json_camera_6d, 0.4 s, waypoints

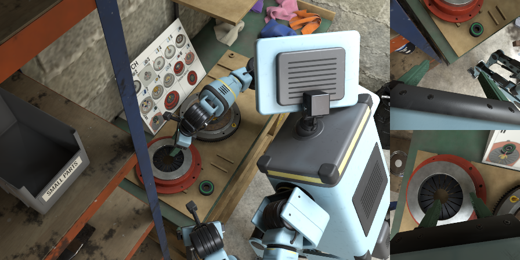R -80 58 1345, -41 50 76, 9 -81 58, 64. L 11 305 1107, -9 11 99, 98 -16 11, 110. Base. Camera 1237, 0 -57 -82
{"right": {"position": [-0.080, 0.058, 1.345], "rotation": [-0.905, -0.313, -0.287, 0.094, -0.807, 0.584], "gripper": 0.064}, "left": {"position": [0.011, 0.305, 1.107], "rotation": [-0.168, -0.981, 0.099, 0.982, -0.158, 0.106], "gripper": 0.110}, "base": [0.000, 0.000, 0.000]}

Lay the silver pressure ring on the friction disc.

{"right": {"position": [-0.087, 0.071, 1.334], "rotation": [-0.861, -0.206, -0.465, -0.114, -0.813, 0.571], "gripper": 0.073}, "left": {"position": [0.011, 0.305, 1.107], "rotation": [-0.168, -0.981, 0.099, 0.982, -0.158, 0.106], "gripper": 0.110}, "base": [0.000, 0.000, 0.000]}
